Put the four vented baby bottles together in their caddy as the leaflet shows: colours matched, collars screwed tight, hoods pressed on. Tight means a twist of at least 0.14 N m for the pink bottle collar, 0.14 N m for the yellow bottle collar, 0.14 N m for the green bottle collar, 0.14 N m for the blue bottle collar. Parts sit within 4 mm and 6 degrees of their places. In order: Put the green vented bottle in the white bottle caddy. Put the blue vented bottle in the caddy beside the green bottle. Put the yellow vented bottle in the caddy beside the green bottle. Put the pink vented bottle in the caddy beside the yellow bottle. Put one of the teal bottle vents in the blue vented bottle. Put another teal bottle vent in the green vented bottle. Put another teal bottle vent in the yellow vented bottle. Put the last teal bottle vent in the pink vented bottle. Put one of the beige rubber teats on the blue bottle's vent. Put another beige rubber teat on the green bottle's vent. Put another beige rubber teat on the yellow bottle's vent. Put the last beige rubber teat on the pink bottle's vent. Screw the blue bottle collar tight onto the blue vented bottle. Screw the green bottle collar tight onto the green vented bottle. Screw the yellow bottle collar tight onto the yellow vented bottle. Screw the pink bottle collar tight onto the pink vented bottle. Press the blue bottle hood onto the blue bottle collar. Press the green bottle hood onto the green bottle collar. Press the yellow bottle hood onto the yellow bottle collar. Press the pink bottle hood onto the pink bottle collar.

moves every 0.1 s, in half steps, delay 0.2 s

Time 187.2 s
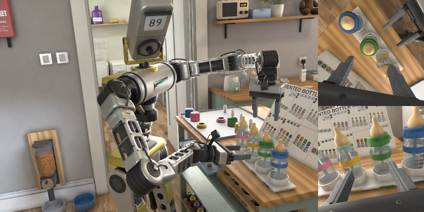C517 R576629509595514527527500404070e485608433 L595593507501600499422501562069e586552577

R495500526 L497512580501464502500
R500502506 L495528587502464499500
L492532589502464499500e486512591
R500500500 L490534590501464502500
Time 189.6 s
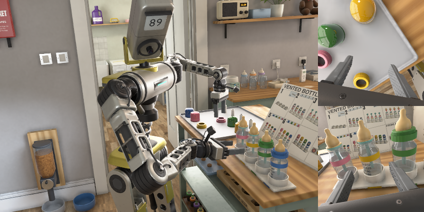C517 R573629519593514534534500406070e489611438 L571628616500600500442500419072e517560658

L428532562501464502500
L440534552500470500500
L458538535502478499500e466474489
L478532519502488499500e499474496
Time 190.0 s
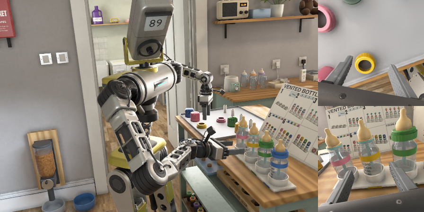C517 R573629519593514534534500406070e489611438 L556635630500600500466500406072e494558656

L491516507e504488499
hold
hold
hold
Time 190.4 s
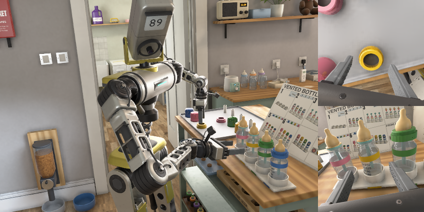C517 R573629519593514534534500406070e489611438 L552640633500600500473500404072e490554654

L502524499e520496505
L500546500e536492509
L498546501e533498507
L498532501
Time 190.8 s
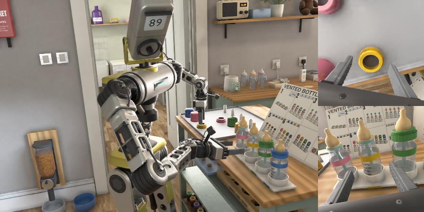C517 R573629519593514534534500406070e489611438 L552642633500600500473500404072e491554655

L498516501
hold
hold
L500500500500500500460
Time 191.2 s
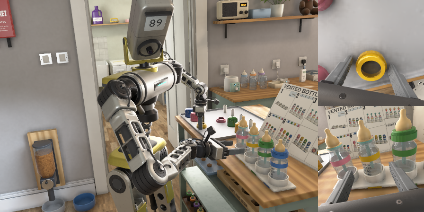C517 R573629519593514534534500406070e489611438 L551650633500600500473500404072e496554656

L500500500500500500460
L500500500500500500460
L500500500500500500490
L503498497500500500490
L516486481500496500490
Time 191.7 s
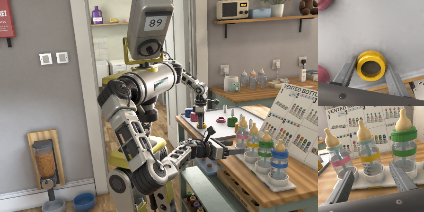C517 R573629519593514534534500406070e489611438 L551650633500600500473501404056e496554656

L532472460500490500500
L546460440501488502500
L555452429501486502500e563520511
L558452424498486501500e571526507
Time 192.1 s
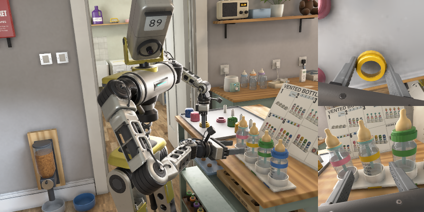C517 R573629519593514534534500406070e489611438 L556646628500600501477501403056e499554657

L556452426498486499500e577522501
L554452427500484500500e586520497
L556450426500484500500e595518490
L560454425500486500500
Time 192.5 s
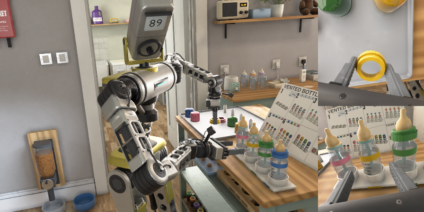C517 R573629519593514534534500406070e489611438 L568635612500600500488500401056e514559658

L562458425500486500500
L562458423500484500500
L562454423500484500500
L557452420500486500500
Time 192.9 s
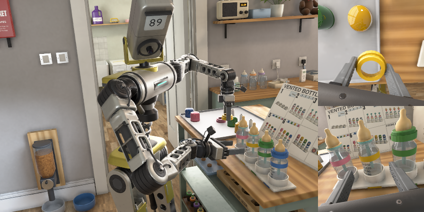C517 R573629519593514534534500406070e489611438 L581625595500600500499500400056e536562654

L550454420500486500500
L540454414499484498500
L529454409499484498500
L520452407500484500500
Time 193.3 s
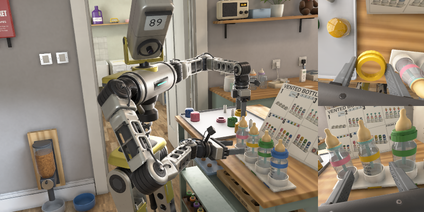C517 R573629519593514534534500406070e489611438 L593615578499600501511501401056e557561643

L513450405500484500500e562476425
L504452403500484500500e556470418
L498454403500484500500
L490458403498484501500
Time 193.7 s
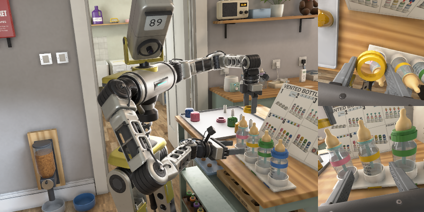C517 R573629519593514534534500406070e489611438 L596604557500600501523501403056e573558627

L484462405498484499500
L479478408499484498500
L477500417500486500500
L484528444
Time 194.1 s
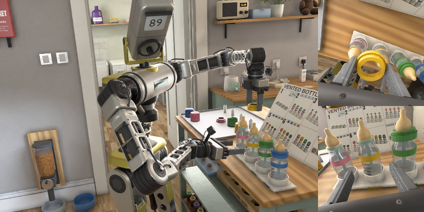C517 R573629519593514534534500406070e489611438 L594596537500600500535500406056e582552609

L493546475498498501500
L496536495
hold
hold
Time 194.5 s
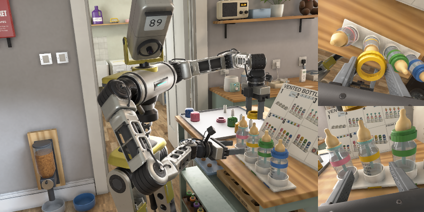C517 R573629519593514534534500406070e489611438 L591602526499600500539500408056e585553598

L500500500
L500504500
L502524501
L502546501
L502554501
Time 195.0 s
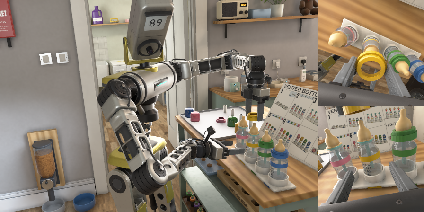C517 R573629519593514534534500406070e489611438 L591603526500600500539500408056e585554598

L501552502e501516502
L501538502
L500524500
L499510498
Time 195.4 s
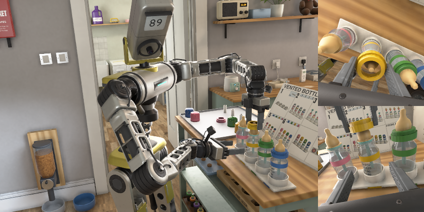C517 R573629519593514534534500406070e489611438 L591613527499600500539500408056e585558599

hold
hold
L500500500
R504500501
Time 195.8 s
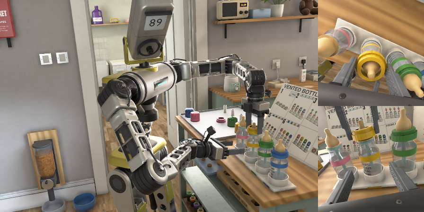C517 R573629519593514534534500406070e489611438 L591616527500600500539500408056e585559599

R523504508 L499502498
R544508515 L499504498
R562514522 L500506500
R570520526 L501506502
R561518525 L500506500
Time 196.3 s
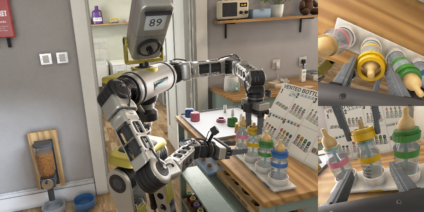C517 R578630521593514534534500406070e492611440 L591617526500600500539500408056e585559598

R547514518 L498506499
R535508513 L498506499
R524504510 L500506500
R512502507 L500510500
